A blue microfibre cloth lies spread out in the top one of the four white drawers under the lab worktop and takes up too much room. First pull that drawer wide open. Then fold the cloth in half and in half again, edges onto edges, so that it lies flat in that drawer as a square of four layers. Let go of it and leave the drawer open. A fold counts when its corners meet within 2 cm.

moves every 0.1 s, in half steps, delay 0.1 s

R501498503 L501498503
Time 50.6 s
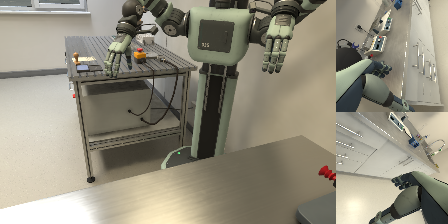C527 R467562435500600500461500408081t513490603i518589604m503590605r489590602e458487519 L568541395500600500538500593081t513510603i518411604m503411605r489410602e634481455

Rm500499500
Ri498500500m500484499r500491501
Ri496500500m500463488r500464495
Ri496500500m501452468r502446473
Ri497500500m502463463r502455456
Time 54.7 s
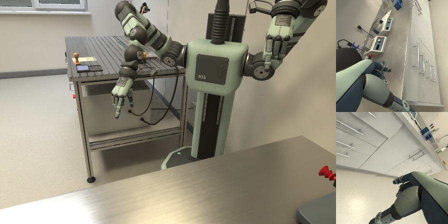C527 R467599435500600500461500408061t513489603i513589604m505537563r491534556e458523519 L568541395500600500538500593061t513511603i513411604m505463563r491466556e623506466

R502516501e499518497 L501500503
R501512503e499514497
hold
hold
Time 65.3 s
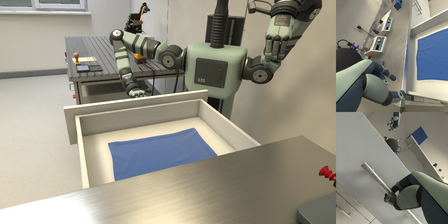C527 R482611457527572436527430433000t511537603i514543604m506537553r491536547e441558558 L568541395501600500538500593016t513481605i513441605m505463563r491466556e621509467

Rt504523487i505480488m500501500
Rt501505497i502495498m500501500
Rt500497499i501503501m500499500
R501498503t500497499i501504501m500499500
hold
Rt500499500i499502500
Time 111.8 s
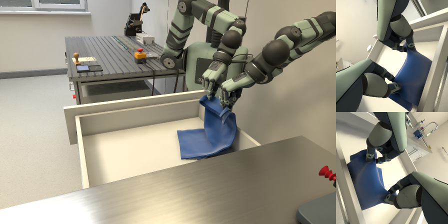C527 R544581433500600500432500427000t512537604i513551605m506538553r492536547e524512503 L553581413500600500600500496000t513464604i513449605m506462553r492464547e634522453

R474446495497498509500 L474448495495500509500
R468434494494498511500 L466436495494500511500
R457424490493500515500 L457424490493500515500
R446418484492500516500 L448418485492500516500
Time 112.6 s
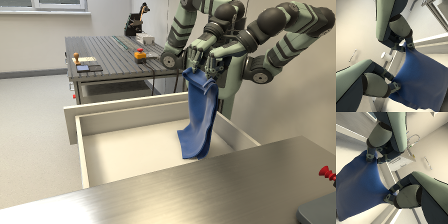C527 R526555427481598492434481427000t512537604i513551605m506538553r492536547e527508511 L535555407482598492598518495000t512464604i513449605m506462553r492464547e624520452

R409458469492500518500 L409456469491500520500
R406470466492500518500 L406470466491500520500
R402484465492500518500 L403484463491498520500i508536478
R403494463492500518500e458506475 L403492463492498518500
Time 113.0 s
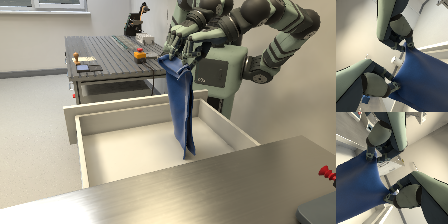C527 R507546420468594487438469428000t512537604i513551605m506538553r492536547e523508510 L516546399468594487595531493000t512463604i513448605m506462553r492464547e610522447

R406498466492500516500e445510469 L407496464494500517500
R410498467493500515500e447512469 L410498467495500515500
R423498472494500513500 L423500472493500515500
R437498479494500511500 L438500477494500513500
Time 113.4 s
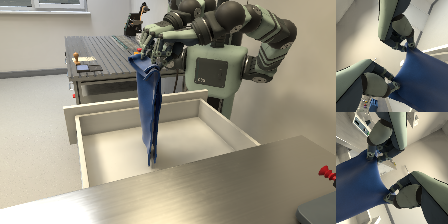C527 R487545412457589483442458430000t512538604i513552605m506538553r492536547e513509505 L496545391458589483591542492000t512463603i513448606m506462553r492464547e591531443

R456498485495500509500 L457498483495498509500
R470498490497498508500 L470498490498498506500i508537477
R484498497 L485498495499500504500
hold
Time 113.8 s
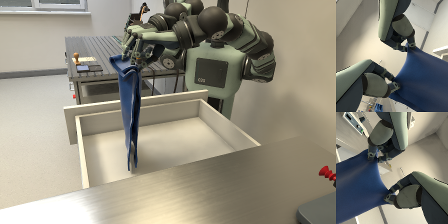C527 R476545408452585480445453431000t512538604i513552605m506538553r492536547e509511502 L485545387452586480588547491000t512463603i513448606m506462553r492464547e576540443

hold
hold
R501498503
hold
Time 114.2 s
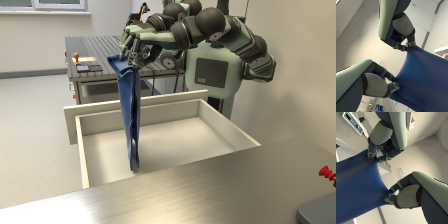C527 R475545408451585480445452431000t512538604i513552605m506538553r492536547e509511502 L484545387451585480587548490000t512462603i513448606m506462553r492464547e573542443

hold
L503500505
hold
hold
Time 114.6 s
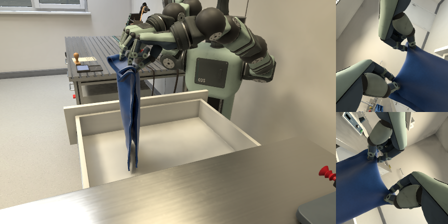C527 R475545408451585480445452431000t512538604i513552605m506538553r492536547e509511502 L484545387451585480587548490000t512462603i513448606m506462553r492464547e574542443

hold
hold
hold
hold
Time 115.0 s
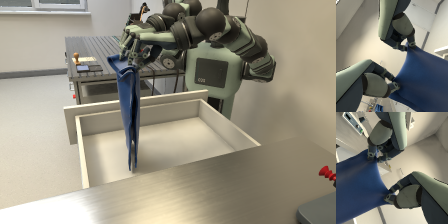C527 R475545408451585480445453431000t512538604i513552605m506538553r492536547e509511502 L484545387451585480587548490000t512462603i513448606m506462553r492464547e574542443

hold
hold
hold
hold
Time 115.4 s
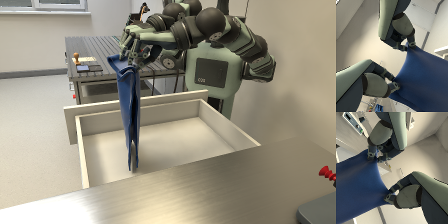C527 R475545408451585480445452431000t512538604i513552605m506538553r492536547e509511502 L484545387451585480587548490000t512462603i513448606m506462553r492464547e574542443

hold
hold
hold
hold
